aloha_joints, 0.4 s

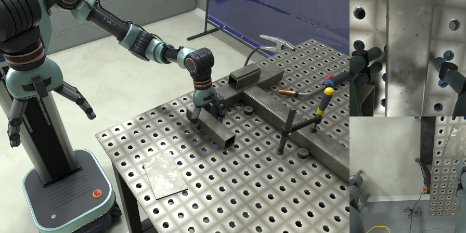R joints 109 -24 2 8 -110 -65, 622 19 349, 0 0 -100, 0 100 0, 126, tips 0 -75 146, 12 74 147, -12 74 147. L joints 22 42 86 41 -92 91, 561 494 30, 29 2 -96, 6 -100 0, 73, tips 0 46 145, 12 -44 147, -12 -45 147. Torso joints 715. Camera 1102 -11 763, -60 40 -69, 56 83 -1
[0.380, 0.739, 1.506, 0.716, -1.608, 1.584, 0.58, 0.000, 0.046, 0.145, 0.012, -0.044, 0.147, -0.012, -0.045, 0.147, 1.901, -0.411, 0.040, 0.138, -1.912, -1.132, 1.00, 0.000, -0.075, 0.146, 0.012, 0.074, 0.147, -0.012, 0.074, 0.147, 0.715]

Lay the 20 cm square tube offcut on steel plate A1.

[0.385, 0.737, 1.500, 0.714, -1.608, 1.580, 0.58, 0.000, 0.046, 0.145, 0.012, -0.046, 0.147, -0.012, -0.045, 0.147, 1.902, -0.411, 0.039, 0.138, -1.911, -1.132, 1.00, 0.000, -0.075, 0.146, 0.012, 0.074, 0.147, -0.012, 0.074, 0.147, 0.715]
